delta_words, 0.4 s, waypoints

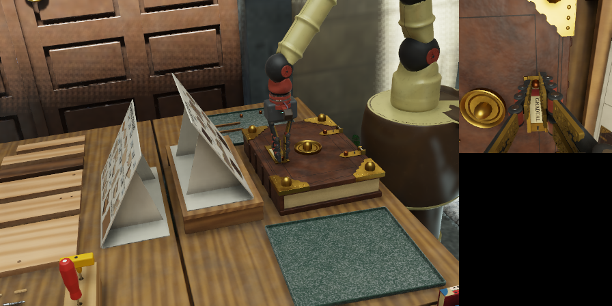R 108 746 1405, 0 100 0, -97 0 -22, 12. Base. Camera 1720, -3 46 89, 100 7 0

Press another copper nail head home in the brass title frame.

R down 7 tipaway 0 close 12 B500500500
